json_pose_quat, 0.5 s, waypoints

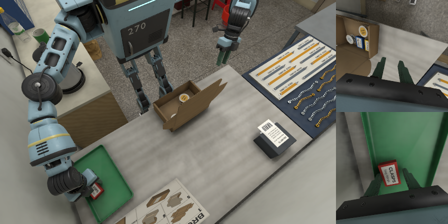R 551 -572 35, 4 1 -100, -25 97 0, 58. L 412 237 170, 18 -30 -94, 1 95 -31, 35. Base. Camera 785 -320 816, -40 24 -88, 56 83 -3
{"right": {"position": [0.551, -0.572, 0.035], "rotation": [0.019, -0.128, 0.992, 0.002], "gripper": 0.058}, "left": {"position": [0.412, 0.237, 0.170], "rotation": [0.090, -0.010, 0.984, -0.154], "gripper": 0.035}, "base": [0.000, 0.000, 0.000]}

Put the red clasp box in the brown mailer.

{"right": {"position": [0.548, -0.566, 0.029], "rotation": [0.044, -0.128, 0.991, 0.006]}, "left": {"position": [0.412, 0.237, 0.171], "rotation": [0.092, -0.009, 0.984, -0.152]}}
